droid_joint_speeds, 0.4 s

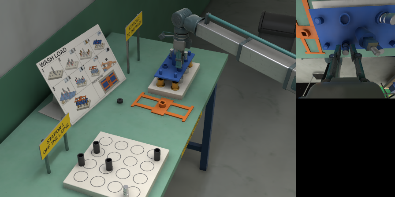R joints 28 95 197 197 0 -94 -23, 803 -399 104, 0 0 -100, -8 -100 0, 27. Torso joints 653. Base. Camera 464 1264 1138, 23 -77 -59, -96 -28 0

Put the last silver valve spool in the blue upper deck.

[-0.07, 0.09, -0.011, -0.011, 0.00, -0.09, 0.07, 0.72, 0.000, 0.000, 0.000, 0.000]
